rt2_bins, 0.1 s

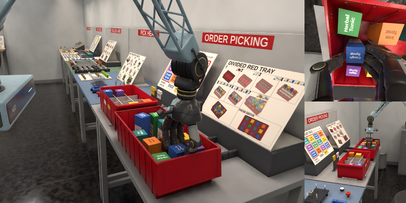R 668 -120 131, 0 3 -100, -20 98 3, 50, tips 0 -38 176, 30 35 178, 0 35 178, -30 34 178. Base. Camera 380 -726 508, 27 91 -31, 96 -28 2

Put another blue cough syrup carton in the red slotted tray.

0 128 128 128 128 128 128 199 128 128 127 128 129 127 128 129 127 128 130 127 128 128 128
